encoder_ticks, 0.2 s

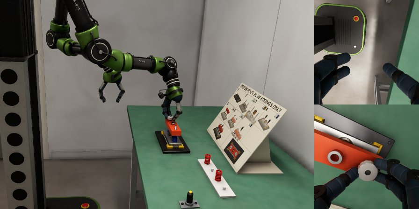R joints -20 18 66 -37 -79 -93, 567 -101 910, -3 5 -100, -49 87 6, 19, tips 0 -18 144, 12 19 146, -12 17 146. L joints -50 -24 116 -30 -69 -125, 288 46 947, -5 0 -100, 100 0 -5, 49, tips 0 34 145, 12 -33 147, -12 -33 147. Torso joints 816. Base. Camera 269 -1329 1366, 17 94 -30, 98 -16 7
1815,2252,2794,1628,1147,985,19,0,-18,144,12,19,146,-12,17,146,1480,1780,3362,1709,1268,626,49,0,34,145,12,-33,147,-12,-33,147,816,0,0,2048

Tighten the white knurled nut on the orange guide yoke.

1821,2335,2669,1675,941,1338,5,0,-3,139,12,8,142,-12,6,142,1481,1780,3362,1710,1269,625,49,0,34,145,12,-33,147,-12,-32,147,816,0,0,2048
